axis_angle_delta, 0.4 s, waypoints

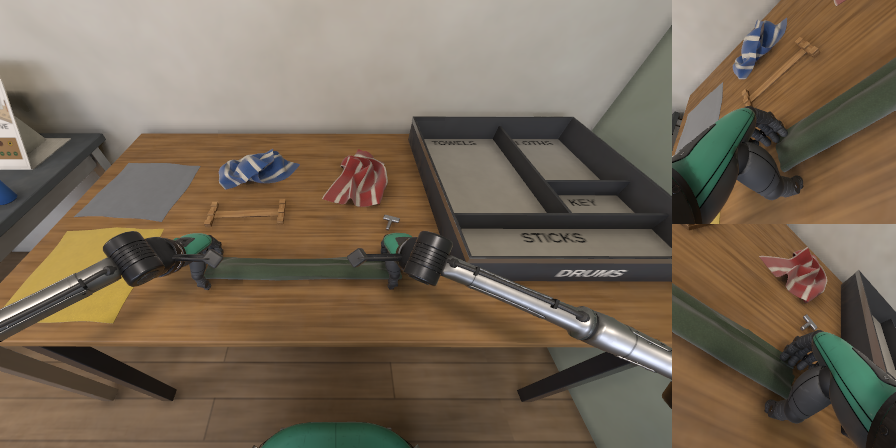R 452 -120 16, 0 0 -100, 100 0 0, 60, tips 15 9 125, 21 84 126, 4 84 125, -13 85 122, -27 87 109. L 452 280 15, 0 0 -100, -100 0 0, 60, tips 15 -9 124, 21 -84 125, 4 -84 125, -13 -85 122, -27 -87 109. Base. Head 0 43. Camera 119 0 536, 67 0 -74, 0 -100 0

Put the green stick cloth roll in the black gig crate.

right position: -0.1 0.0 -0.1; gripper: 5.2; thumb: 0.0 0.6 0.0; index: 0.0 -0.4 0.0; middle: 0.0 -0.5 0.0; ring: 0.0 -0.5 0.0; little: 0.0 -0.4 0.0
left position: 0.0 0.0 -0.1; gripper: 5.2; thumb: 0.0 -0.6 0.0; index: 0.0 0.6 0.0; middle: 0.0 0.4 0.0; ring: 0.0 0.5 0.0; little: 0.0 0.5 0.0
base: 0.0 0.0 0.0
